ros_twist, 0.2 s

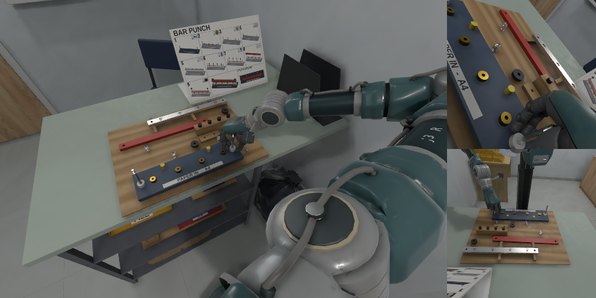R 373 -412 842, 0 0 -100, 99 17 0, 21, tips 14 30 124, 24 64 125, 6 66 125, -10 43 56, -22 42 51. Base. Camera 103 -63 1347, 44 -48 -76, -75 -67 0

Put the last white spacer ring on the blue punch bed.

twist: {linear: {x: -0.002, y: -0.001, z: 0.101}, angular: {x: 0.00, y: 0.00, z: 0.00}}
gripper: {position: 0.029}
thumb: {thumb_x: 0.004, thumb_y: 0.005, thumb_z: 0.000}
index: {index_x: -0.004, index_y: -0.006, index_z: 0.000}
middle: {middle_x: 0.001, middle_y: -0.005, middle_z: 0.000}
ring: {ring_x: 0.000, ring_y: -0.001, ring_z: 0.016}
little: {little_x: 0.002, little_y: -0.009, little_z: 0.025}
cmd_vel: {linear: {x: 0.000, y: 0.000}, angular: {z: 0.00}}
